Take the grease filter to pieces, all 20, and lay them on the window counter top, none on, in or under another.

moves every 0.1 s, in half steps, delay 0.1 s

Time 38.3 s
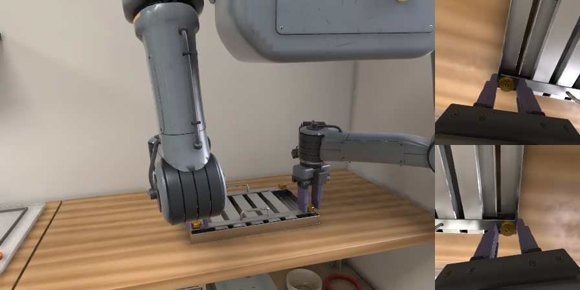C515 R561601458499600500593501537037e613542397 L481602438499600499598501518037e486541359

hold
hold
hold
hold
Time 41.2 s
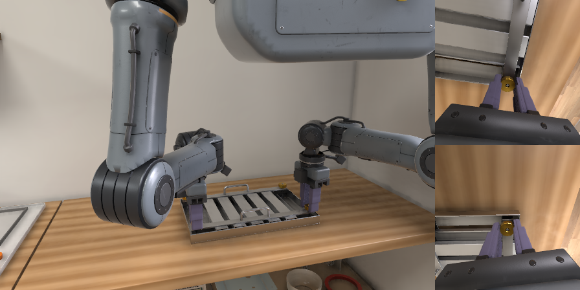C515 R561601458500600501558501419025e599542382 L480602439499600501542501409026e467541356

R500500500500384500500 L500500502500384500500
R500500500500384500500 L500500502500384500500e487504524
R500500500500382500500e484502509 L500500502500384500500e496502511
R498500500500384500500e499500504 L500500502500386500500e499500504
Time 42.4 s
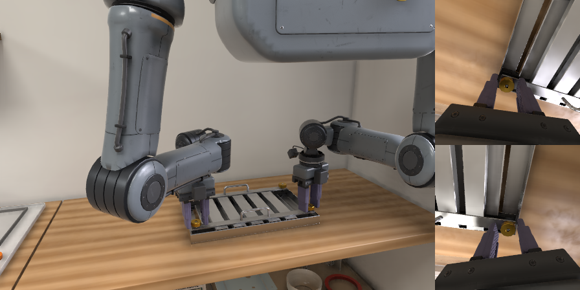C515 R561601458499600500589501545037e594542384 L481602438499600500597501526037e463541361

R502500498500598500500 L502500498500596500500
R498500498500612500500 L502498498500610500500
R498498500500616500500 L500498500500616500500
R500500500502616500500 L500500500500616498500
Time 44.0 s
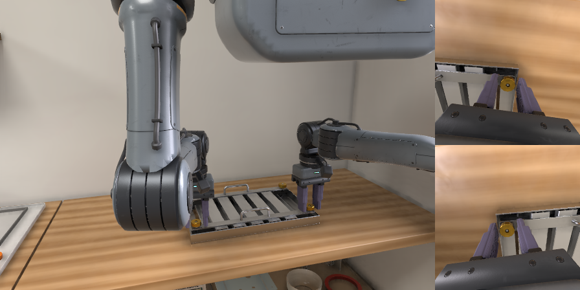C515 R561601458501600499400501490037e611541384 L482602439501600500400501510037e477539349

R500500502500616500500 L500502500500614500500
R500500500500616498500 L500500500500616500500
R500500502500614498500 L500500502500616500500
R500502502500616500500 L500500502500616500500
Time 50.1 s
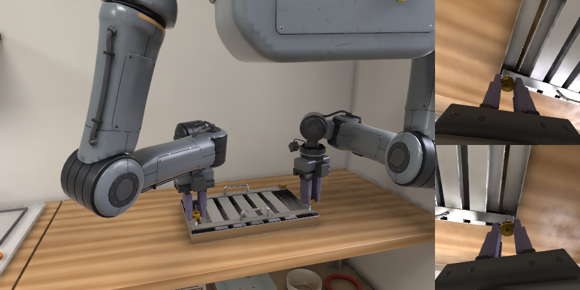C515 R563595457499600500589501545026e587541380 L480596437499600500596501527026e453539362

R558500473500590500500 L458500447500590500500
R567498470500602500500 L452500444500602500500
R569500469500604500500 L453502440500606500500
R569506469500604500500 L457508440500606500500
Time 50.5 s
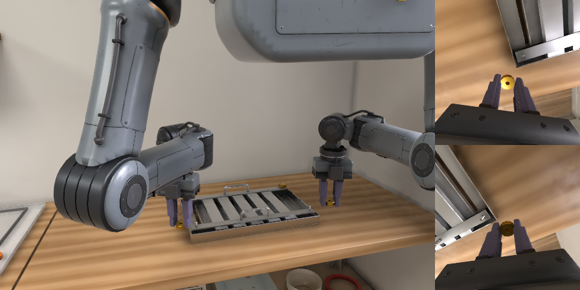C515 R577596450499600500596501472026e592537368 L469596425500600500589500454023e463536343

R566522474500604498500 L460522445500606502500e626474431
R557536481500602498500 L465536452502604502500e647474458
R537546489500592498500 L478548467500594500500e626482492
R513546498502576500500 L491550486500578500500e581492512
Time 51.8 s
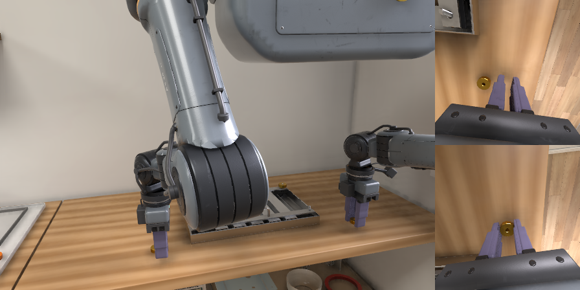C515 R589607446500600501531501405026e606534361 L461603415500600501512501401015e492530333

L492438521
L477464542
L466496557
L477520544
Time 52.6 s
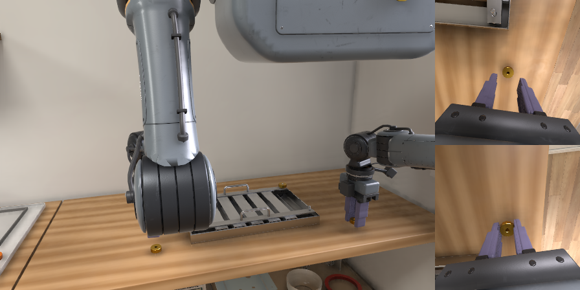C515 R589607446500600501531501405026e606534361 L455598426499600501512501401040e483536342

hold
L500504500
L500520500
L500536500
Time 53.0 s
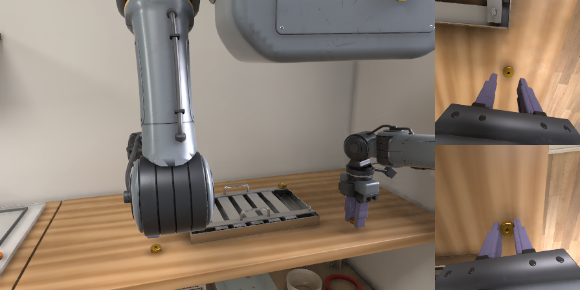C515 R589607446500600501531501405026e606534361 L455599426499600501512501401040e484536342

L498546498
L498548498
L498538500
L498526500
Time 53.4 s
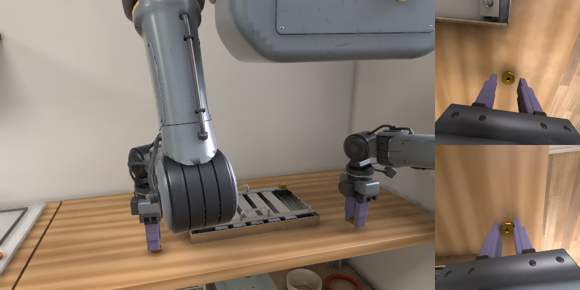C515 R589607446500600501531501405026e606534361 L455609425500600500512501401040e492537346

L498514500
hold
hold
L500498500500500500475
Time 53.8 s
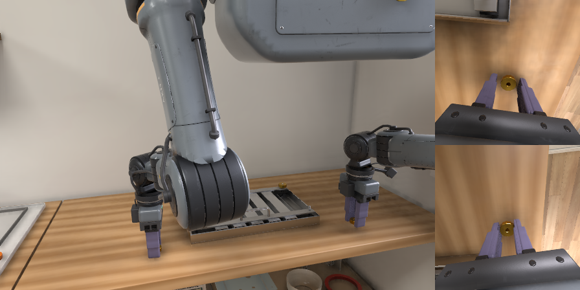C515 R589607446500600501531501405026e606534361 L455611426500600501512501401040e493537347

hold
L500500500
hold
hold
hold
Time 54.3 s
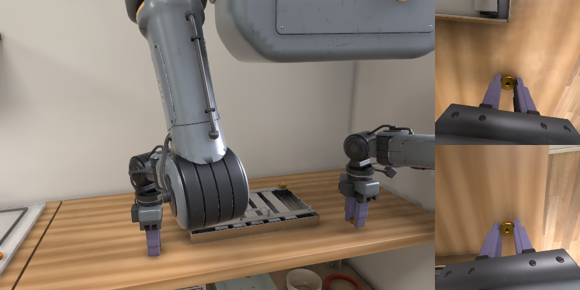C515 R589607446500600501531501405026e606534361 L455611425500600501512501401026e493537347

L500498500
L502486498
L505474493
L515478474
L525488458
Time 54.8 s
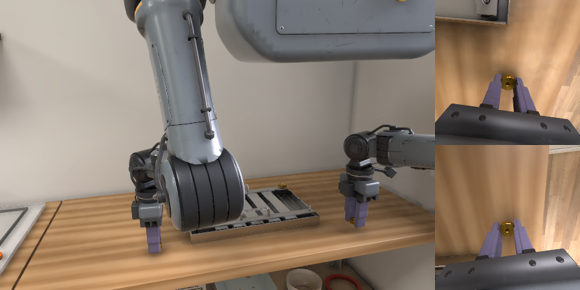C515 R589607446500600501531501405026e606534361 L456608424499600501512501401026e492535343

L527496456
L521500465
R500500502 L512502482
hold
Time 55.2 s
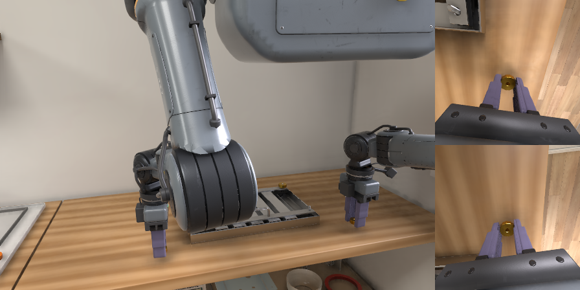C515 R589607446500600501531501405026e606534361 L461607416500600501512501401026e496531336

L500500500
hold
hold
hold
Le497496493
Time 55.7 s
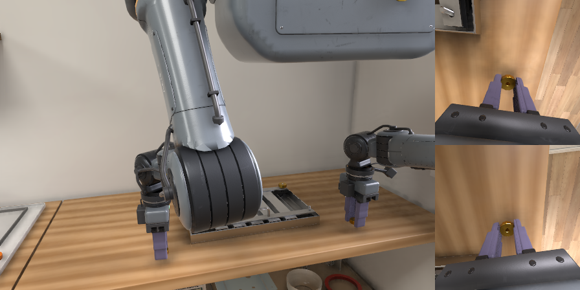C515 R589607446500600501531501405026e606534361 L461607415500600501512501401026e496531336

hold
Le498496491
R500504500 L502506500
R498512498 L498516498
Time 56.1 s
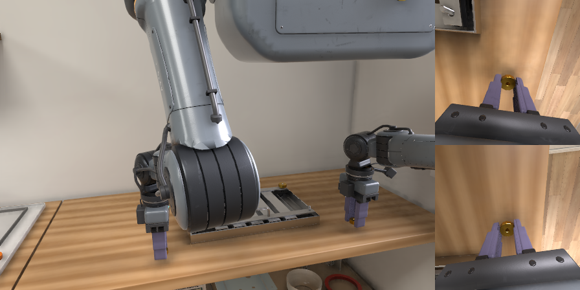C515 R589607446500600501531501405026e607534361 L461607416499600500512500401026e495530334

R498516498 L500520500e509500504
R500516500500500500520 L502516500500500500520
R496512499 L496510497
R498504500 L500504500
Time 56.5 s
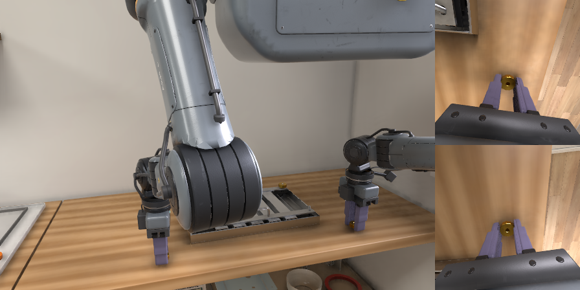C515 R589610445500600501531501405026e610534362 L461611415499600500512500401026e496530335

hold
hold
hold
hold
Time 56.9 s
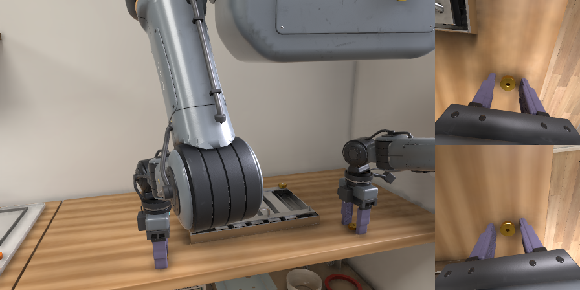C515 R589610446500600501531501405046e610534362 L461611415499600501512501401046e496530335

R500486500500510500500 L500486500500510500500
R500462500500526500500 L502464502500526500500
R500446502500554500500 L499446504500554500500
R499438506500586500500 L501438506500586500500
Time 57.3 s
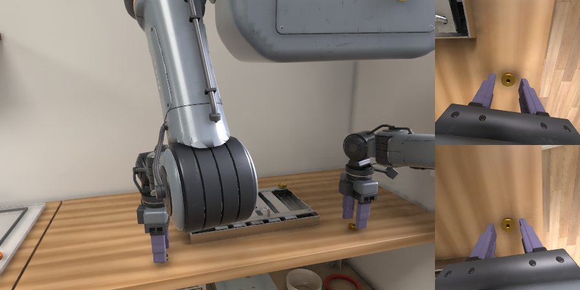C515 R589605446500600501517501401046e606533361 L461606416500600501497501400046e494530334

R493440515500604500500 L501440516500604500500
R480448527498608500500 L502448529500608500500
R472464539498608500500 L505464546500608498500
R466484546500608498500 L507480558498608500500
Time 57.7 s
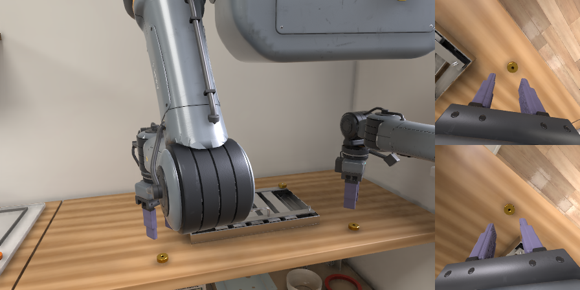C515 R585592451500600500434500425046e603535363 L462593422500600501420501439046e494532337

R464496550500608498500 L508494563498608500500
R463500554500608500500 L506502562500608500500
R463500554500608502500 L508504565500608500500
R465498552500608500500 L508500565500608500500
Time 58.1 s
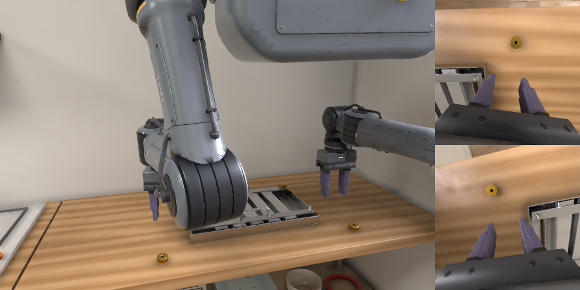C515 R577591463501600499400501498046e609540378 L465592436500600500402500518046e492538351

R465498554500608500500 L508498565500608500500
R465498554500608500500 L510500565500608500500
R461500553500608500500 L510500563500608500500
R463502554502608500500 L510500563500608500500
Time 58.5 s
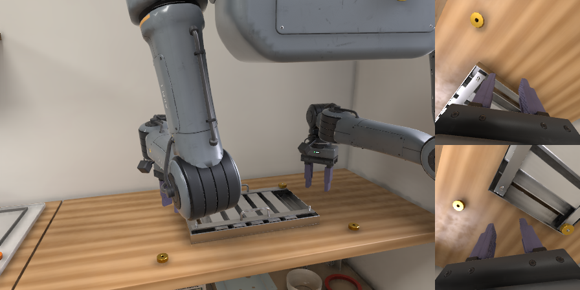C515 R570591473501600499425501566046e609542391 L467592448500600500440500580046e491541363

R466504550502608500500 L512500565500608500500
R466504546500608500500 L512498565498608500500
R466502548500610502500 L511498567500608500500e502496584
R466500550500608500500 L510498563500606498500e492496572
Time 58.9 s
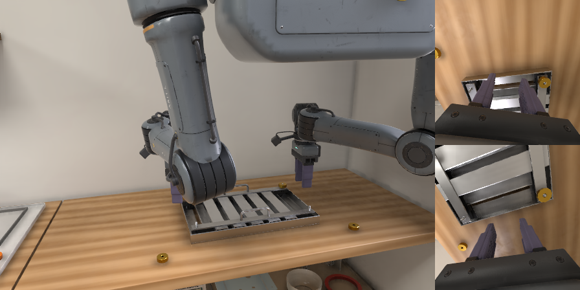C515 R561592486499600499509501600046e603543411 L469592464500600499529501596046e491542384

R466500550500608500500 L508500561500608500500
R465500552502608500500 L506500560500608500500
R466500550500602500500 L507500558500602500500e476490558
R468500547500592500500 L508502553500592500500e472490548
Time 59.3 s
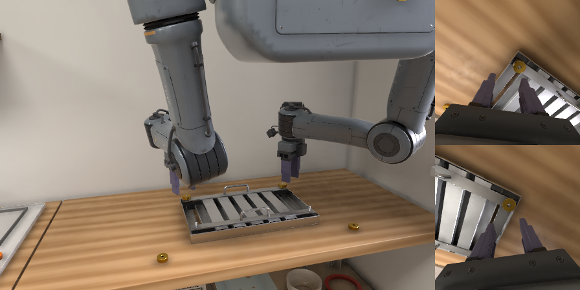C515 R554592497499600500579501561046e594540425 L470592477499600499590501544046e486540398

R478502530500562500500 L504502533500562500500e479492533
R491502513500526498500 L501500515500526498500e491496513
hold
hold
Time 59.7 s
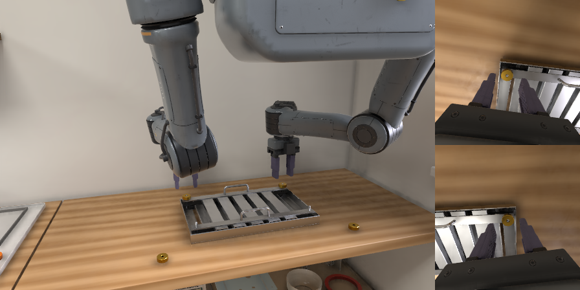C515 R551593502500600500594500535046e588538430 L471593482499600499599501517046e483539403

R500502500 L500502500
R500512498 L498514498
R500524498 L499528496
R500532498 L499534496
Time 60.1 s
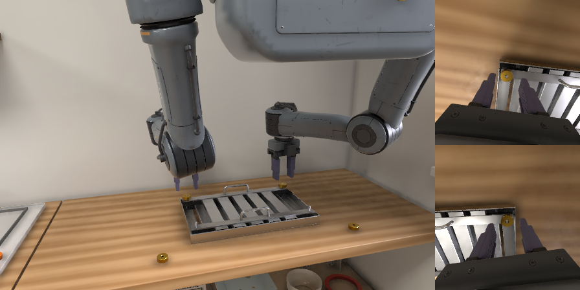C515 R551594501500600500593500536046e588538429 L471595482500600499599501517046e482539402

R500534500 L500534500
R500528502 L500528500
R500520502 L498518500
L498510500
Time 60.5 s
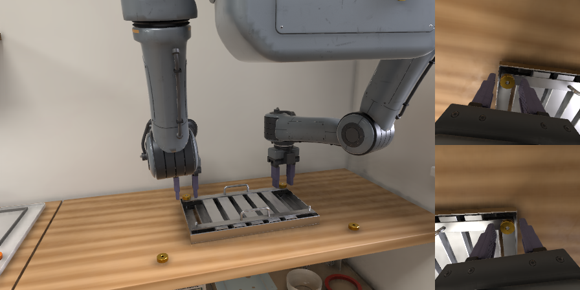C515 R551601502499600500593501536046e580538426 L470602481499600499598501517046e473540401

R500502500
hold
R500500500500500502469 L500500500500500500469
hold
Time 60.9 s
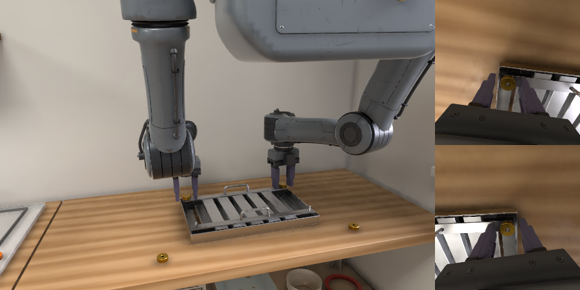C515 R551602502499600500593501536046e580538425 L470602481500600499598501517046e473540401

hold
hold
hold
hold
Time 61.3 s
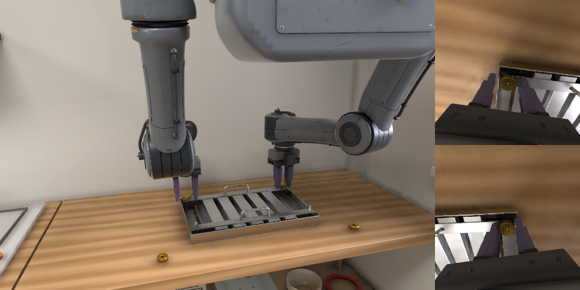C515 R551602502499600500593501536026e580538425 L470602481499600499598501517033e473540401

hold
hold
R500500500500494500500 L498500500500494500500
R500500500502464500500 L498500500500464500500
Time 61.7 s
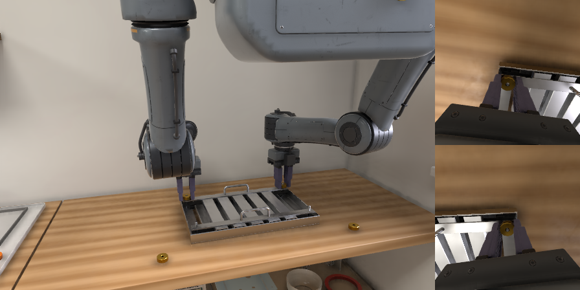C515 R551602502499600500593501538026e580538425 L470602481500600499598501519026e473540401

R500500502502430500500 L498500502500430500500
R500500500500406498500 L498500502500406500500
R500500500500394498500 L498500502500394502500
R500500500500392500500 L496498501500392502500
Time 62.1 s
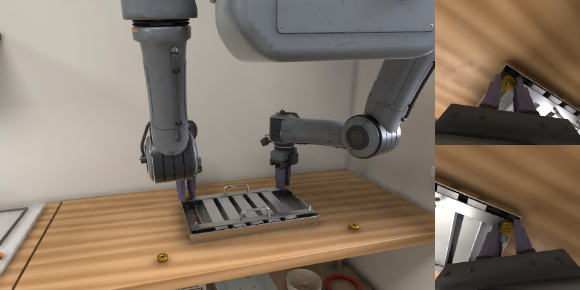C515 R551602502499600500550501586026e584539422 L471602481500600499566501575026e475541397

R498500500500390500500 L496498501500392500500
R498500500500390500500 L494498499500390500500
R498500502500392500500 L494498499500392502500
R498498502500390500500 L494500499500392502500
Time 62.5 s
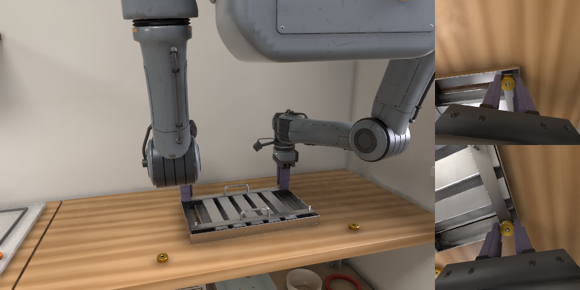C515 R551602502500600499470501596026e587541420 L472602482501600499489501599026e476542393

R498498500502390500500 L494500499500390500500
R498498500502392500500 L495498497500390500500
R498498500500392500500 L495498495500392502500
R500498500500390500500 L497500495498392502500
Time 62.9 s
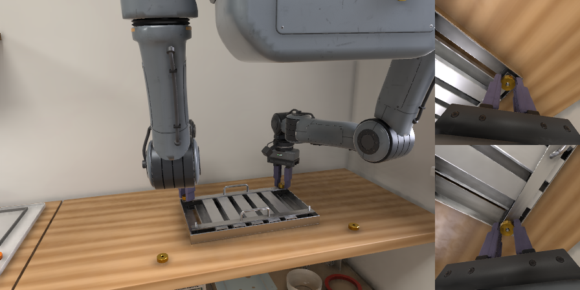C515 R551602502500600499414501551026e588541420 L472602483501600500425501567026e476542392

R502498500500392500500 L498500498498392500500
R502498500500394500500 L498500498500392500500
R502498498500392500500 L500500498500392500500
R502498498500392500500 L500500498500392500500
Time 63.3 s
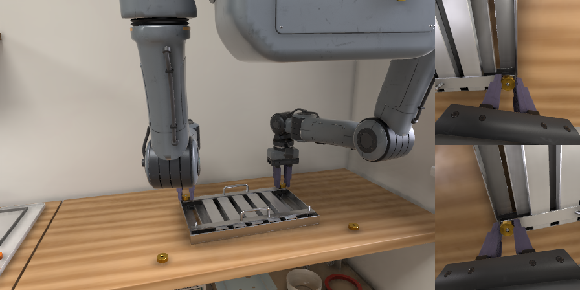C515 R550602502501600500408501460026e589541421 L471602483500600501402501479026e476542393

R502498498500392500500 L502500498500392500500
R502498498500392500500 L502500498500392500500
R502498498500392500500 L502500498500392498500
R502498500500392500500 L502500500500392498500
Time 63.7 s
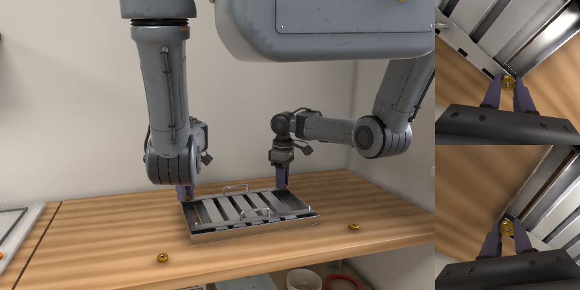C515 R550602502500600501468501405026e589540425 L470602483500600501450501413026e476541396

R502498500500392500500 L504500501500392500500
R502498500500392498500e507488538 L504500503500392500500
R502498500500392498500e508488540 L504500503500392498500
R502498500500392500500e508492524 L504500503500394498500e512494523
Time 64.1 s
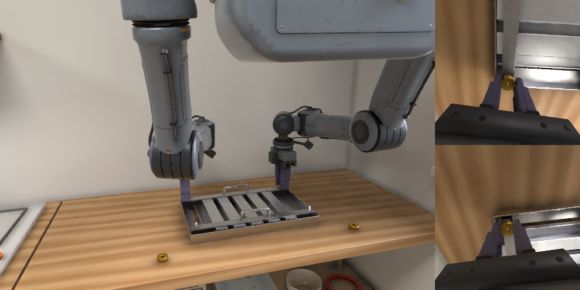C515 R550601501500600501549501413026e590537432 L469602482499600500531501405026e478540401

R502500502500392500500e505498507 L503500505500392500500e507496514
R502498502502392500500e500500500 L503498505500392500500e505498507
R502498502502392500500e500502498 L501498504502392500500e503500505
R502498502502392500500e498502498 L501498506502394500500e504500503
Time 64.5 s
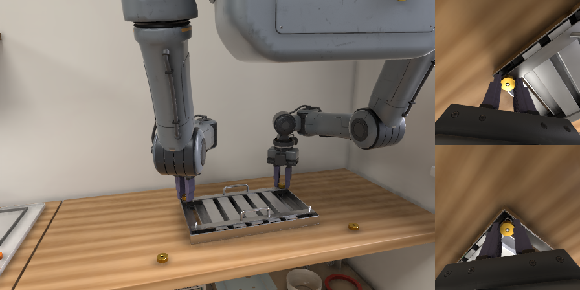C515 R551601501499600500597501477026e590537433 L470602481499600500591501459026e478540403

R502498502502394500500e501502496 L501500506502394500500e502500498
R502498502500402500500e502500500 L501498506502402500500e502500498
R502498502500418500515e500498502 L499498506502418500515e504498503
R502498502500452500512 L499498506502452500511e504498503
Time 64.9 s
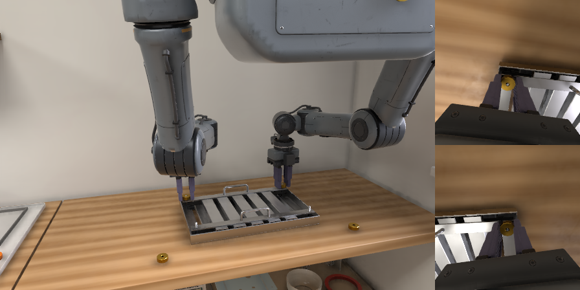C515 R551601501499600500587501549026e591537433 L470602481500600499595501531026e478540403

R502498502500484500500 L499498506502484500500e502500500
Le502500500
R500498502
hold
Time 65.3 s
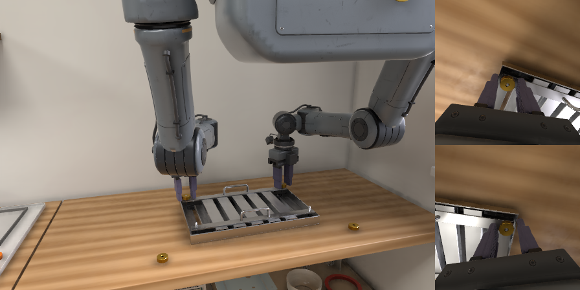C515 R551601502499600500584501555038e591537433 L470602481500600500593501538037e479540403

R498500498500506500500 L500500500500508500500
R500500500500536500500 L500500500500538500500
R500502500500570500500 L500500502500570500500
R498502498500592500500 L498502500500592500500
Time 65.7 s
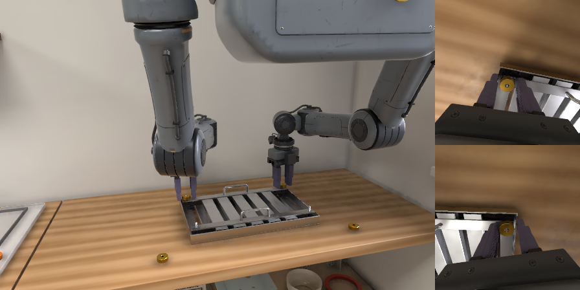C515 R551601502499600500595501530038e590538431 L470602482499600500599501511037e478540401

R500500500500604500500 L498500500500604500500
R500498500500608500500 L500500500500608500500
R500498500502608500500 L502500502500606500500
R500500500502606500500 L500500500500606500500
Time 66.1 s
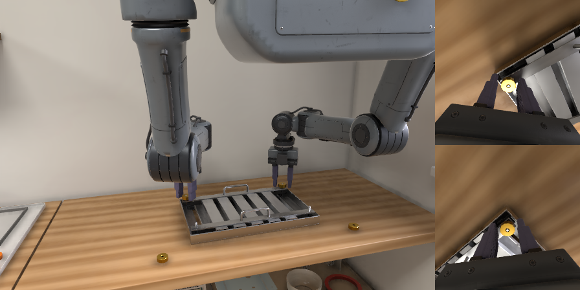C515 R551601502499600501587501450038e589540424 L469602482499600500576501435037e476542397

R500500498500606500500 L500500500502608498500
R498498500500608500500 L500500498500608498500
R500500500500608498500 L500500498500608500500
R502500502500608498500 L498500500500608500500
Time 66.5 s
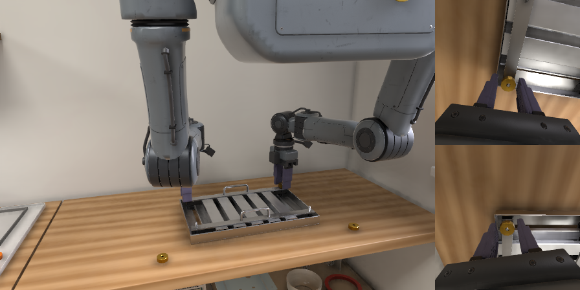C515 R550601501500600501522501402038e589541421 L469602483499600501502501400037e475542393

R500500500500606500500 L500500502500606500500
R500500500500606500500 L502500502500606498500
R498500500500608500500 L502500500500608498500
R500500502500608500500 L500500500500608500500
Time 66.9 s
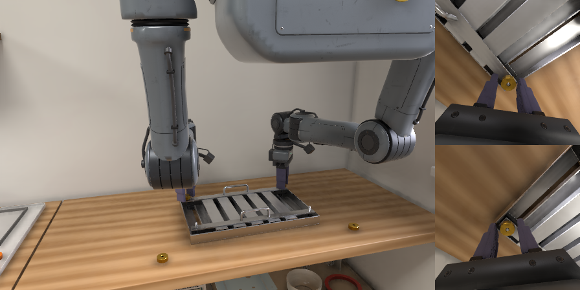C515 R550601502501600500442501418038e589541419 L470602483501600501428501431037e476543392

R498502500500608500500 L498500500500608500500
R498502500500608500500 L498500500500608500500
R500500500500606500500 L500498500500606500500
R500500500500606500500 L500500500500606500500
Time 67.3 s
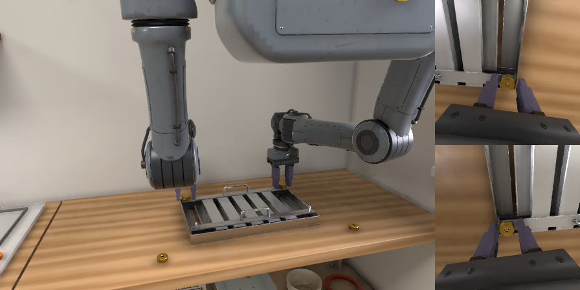C515 R550601502500600500401500488038e587541420 L471602483501600500400500508037e476542393

R500500500500608500500e485492515 L500500500500606500500e496494520
R500500500500608500500 L502500498500608500500
R500498502500606500500 L500500502500608500500
R502498500498606500500 L502502500498608500500
